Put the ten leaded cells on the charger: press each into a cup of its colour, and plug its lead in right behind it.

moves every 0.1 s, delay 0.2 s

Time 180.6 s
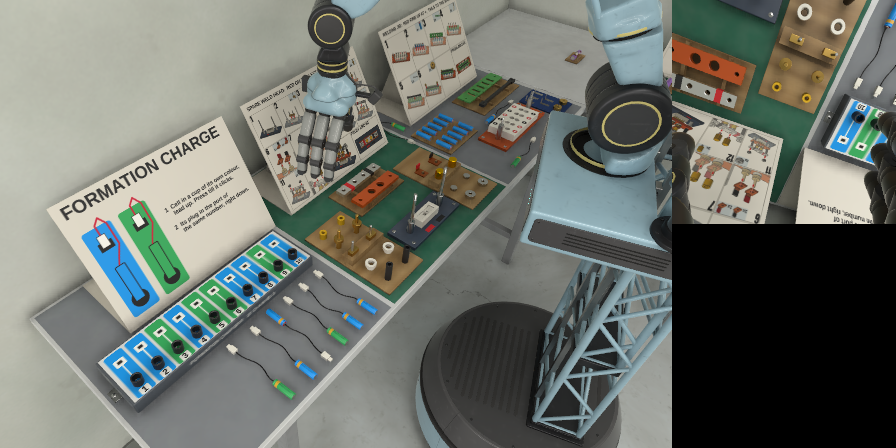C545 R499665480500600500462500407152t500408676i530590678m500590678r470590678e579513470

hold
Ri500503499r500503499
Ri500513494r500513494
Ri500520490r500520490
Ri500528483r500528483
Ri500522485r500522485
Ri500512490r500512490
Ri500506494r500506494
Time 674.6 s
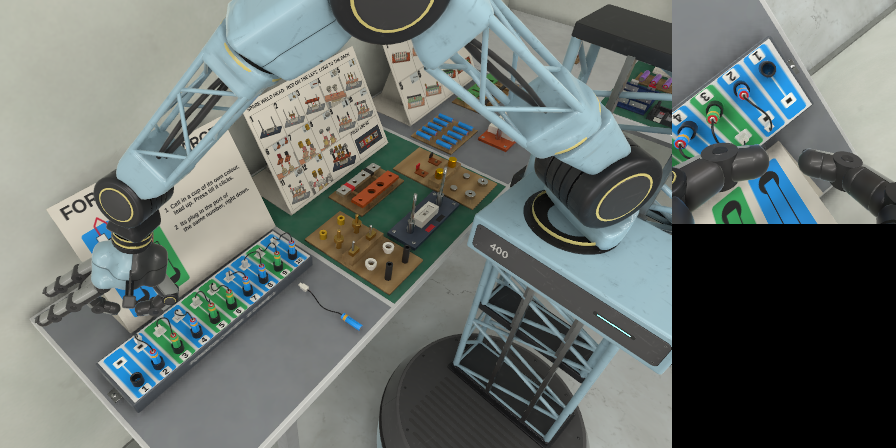C545 R409687384474596492407473474022t500476658i530625657m500522660r470625657e511542381

R496506505504483494500
R495506505504483494500
R495507504504483494500
R496507503504483494500
R496507504504483494500
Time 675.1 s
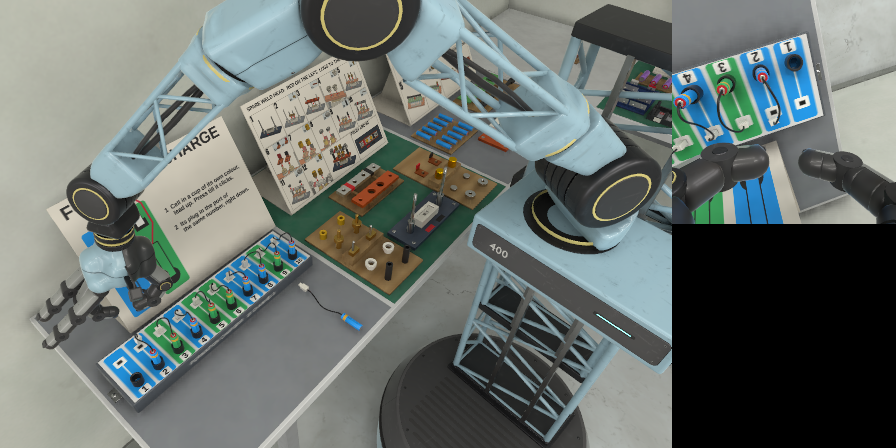C545 R407691387487599493418485444022t500476658i530625657m500522660r470625657e505548384

R495506504503484494500
R496505502503488496500
R498503502502492497500
R500502501
R500501501500499500500
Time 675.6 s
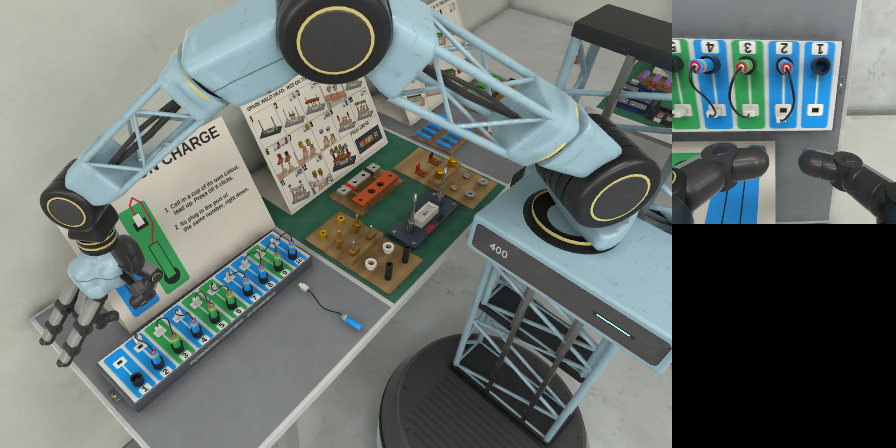C545 R405694389497600497434496425022t500476658i530625657m500522660r470625657e500555386

R500500500
hold
hold
hold
R500504499501500500500
R500509499502499501500
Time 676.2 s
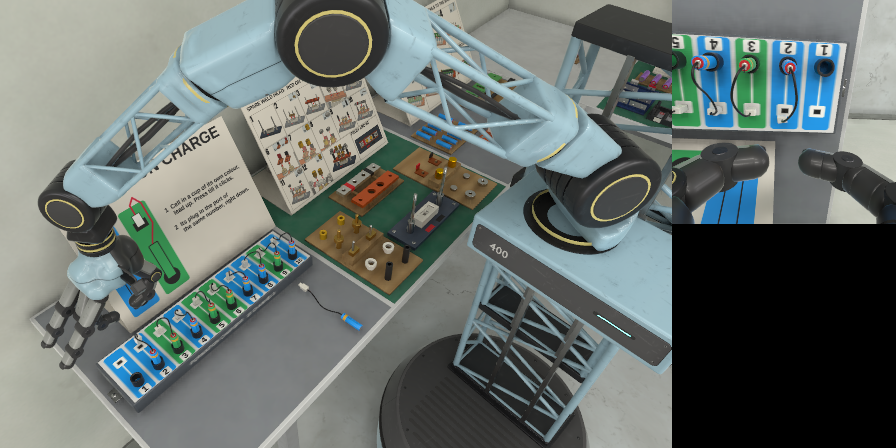C545 R405694389497600497435496424022t500476658i530625657m500522660r470625657e499556386

R499516497502498503500
R499520497503497504500
R500521497503497504500
R500520498503498504500
R501518500502498504500
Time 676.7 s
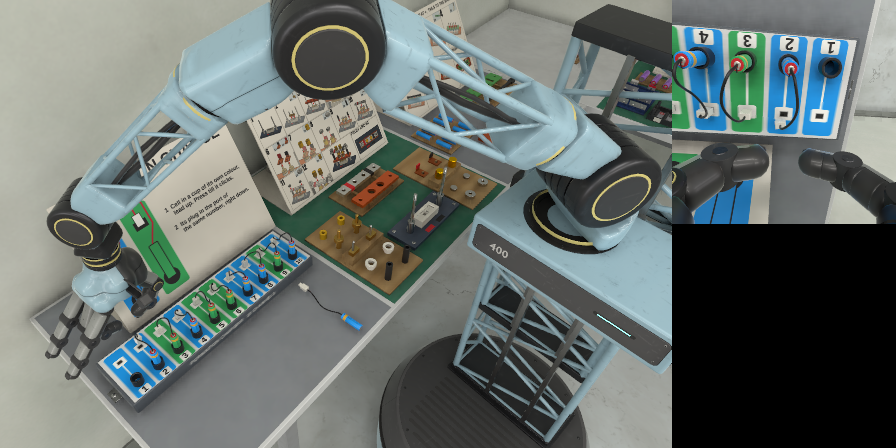C545 R404703388493600501438496422022t500476658i530625657m500522660r470625657e498559383

R502516500502498503500
R501512500502498502500
R501508500
hold
R500501500500500501500
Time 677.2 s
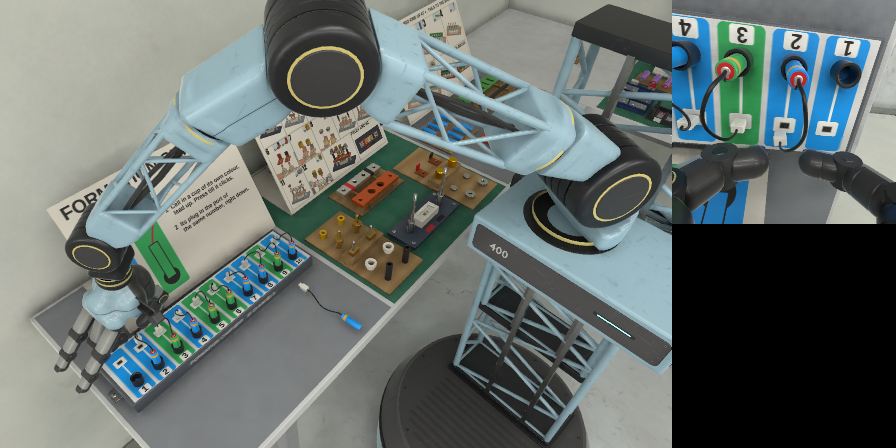C545 R405710388489599504441497420022t500476658i530625657m500522660r470625657e497562380

hold
hold
R500502500500498500500t500502500m500498500
R501504501500497500500t500505500m500494500
R500505501500497500500
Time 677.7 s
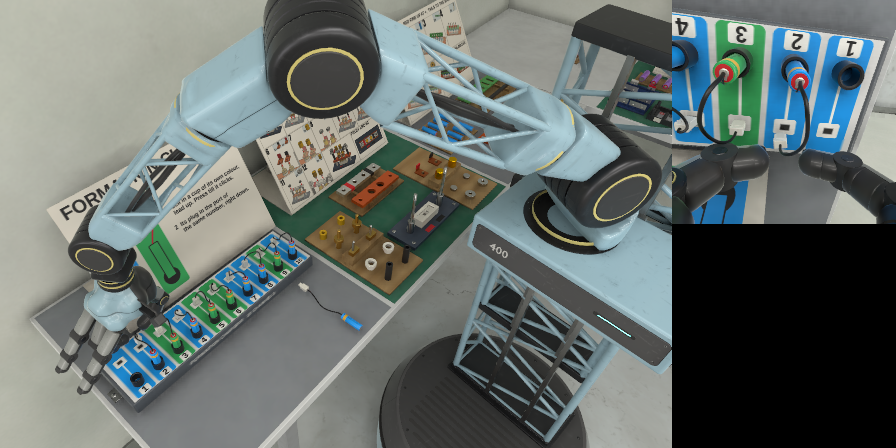C545 R405711388488599504442496419022t500476658i530625657m500522660r470625657e497562380

R500505501501497500500t500500499m500499499r500499500
R500505500501497501500t500502499i500498502m500496498r500497503
R500505500500497501500i500500499m500499500r500500499
Rt500500499i500499500m500498500r500500501
Rt500502499i500497502m500496499r500496503
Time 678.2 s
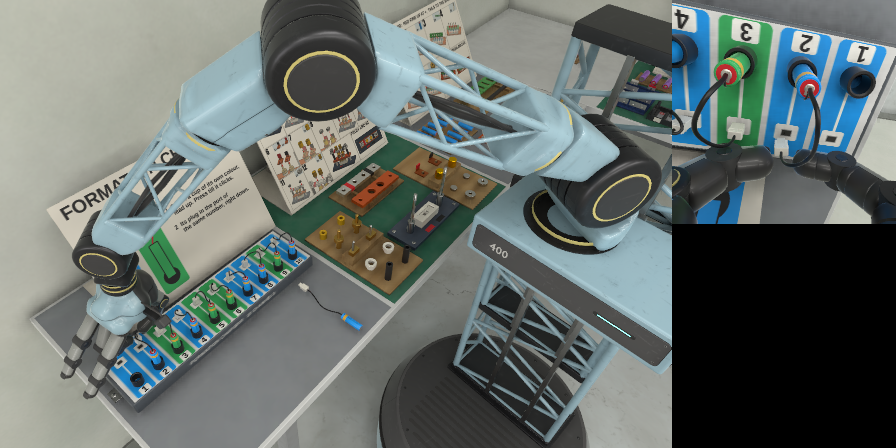C545 R405714388487599504446496416012t500480658i530623658m500516659r470624657e496563381

Rt500500501i500504497m500499500r500502498
Rt500501501i500505496m500501501
Ri500505496
Ri500505496
Rt500501500m500501500
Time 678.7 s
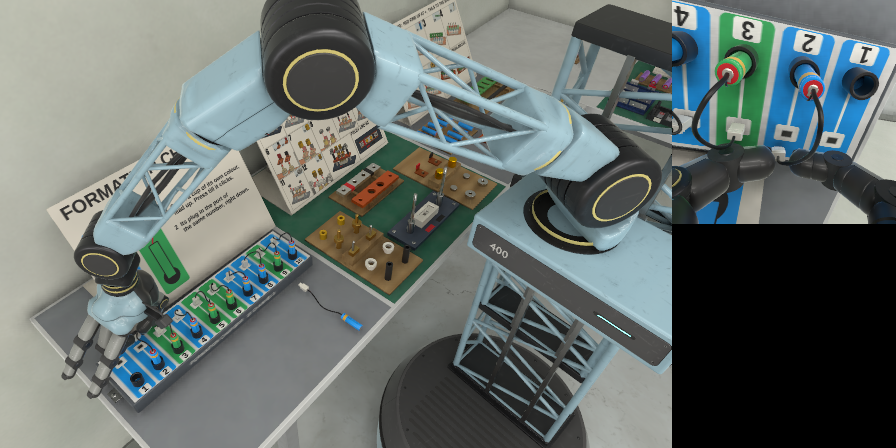C545 R405714388487599504447496416011t500481658i530622659m500515660r470624657e496563382

hold
Ri500502498
hold
R500500500500500501500
R500500501501501504500i500503497
R500500501503501507500
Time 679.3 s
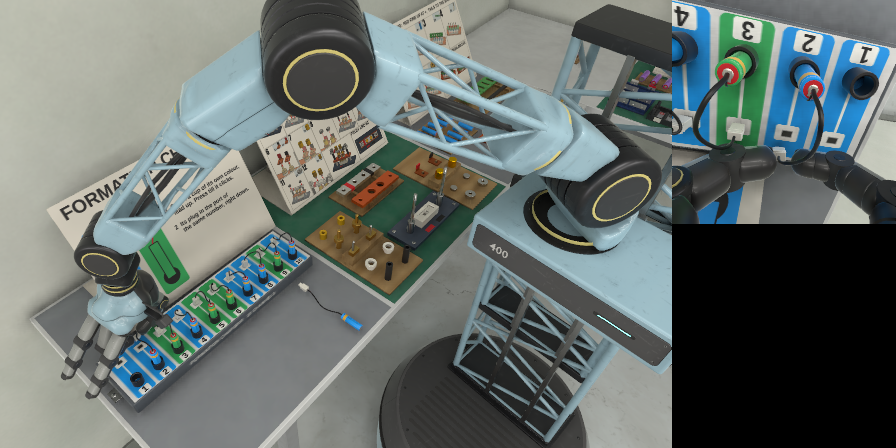C545 R405714388487599504447496416011t500482658i530623659m500516660r470624657e496563382

R500500501504501508500t500500501
R499500501505500508500
R499502502505500507500
R500502501505500507500
R500503500504500505500t500499500
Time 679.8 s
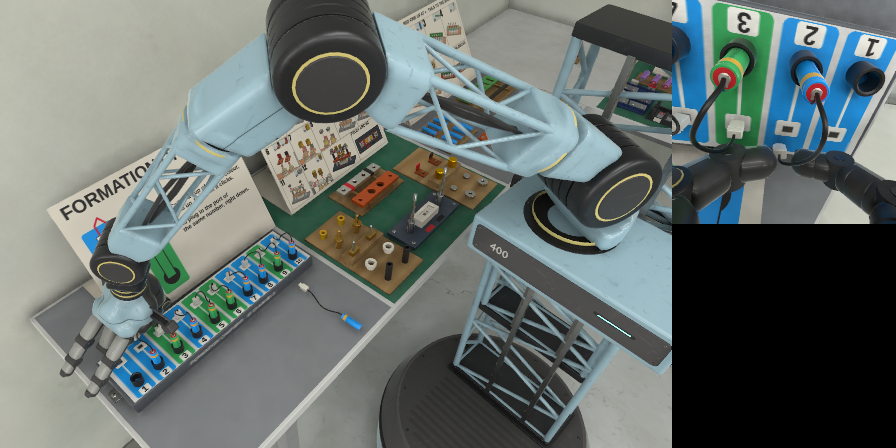C545 R404714389475596510446494416010t500482658i530622659m500516660r470624657e499561374

R500503500502500503500
R500503500501500502500
hold
Rt500498502
hold
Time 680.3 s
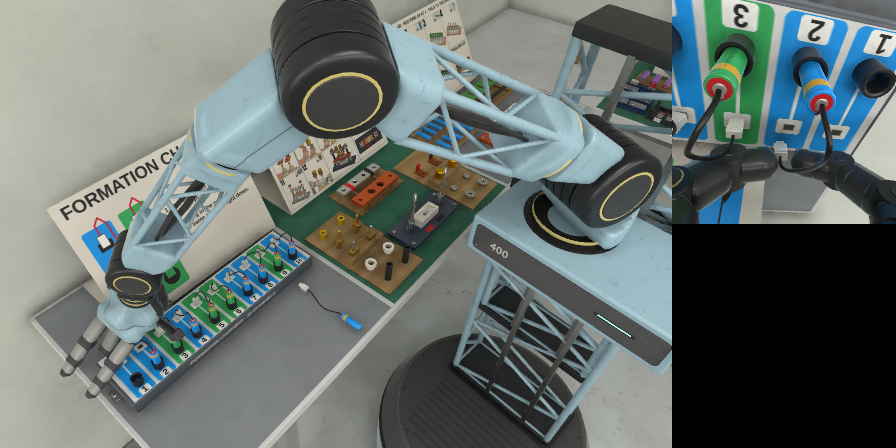C545 R404714389468594514446494416010t500483657i530622659m500516660r470624657e500561369

hold
hold
R500501500t500495503m500503500
R501500500t500493503
hold
